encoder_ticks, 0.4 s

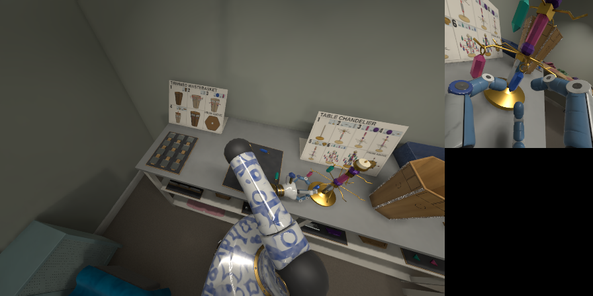R joints -45 75 -23 123 -79 65 -75, 432 -135 912, 38 -92 1, -92 -38 -7, 44, tips 0 -30 132, 26 15 133, -26 15 132. Torso joints 591. Base. Head 20 52. Camera 11 177 1608, 58 21 -79, 34 -94 0
1535,2899,1788,3449,1144,2790,1198,44,0,-30,132,26,15,133,-26,15,132,591,0,0,2048,2275,2640

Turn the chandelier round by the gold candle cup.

1478,2663,1838,3613,1184,2715,1349,50,0,-33,134,29,17,134,-29,17,134,591,0,0,2048,2275,2640
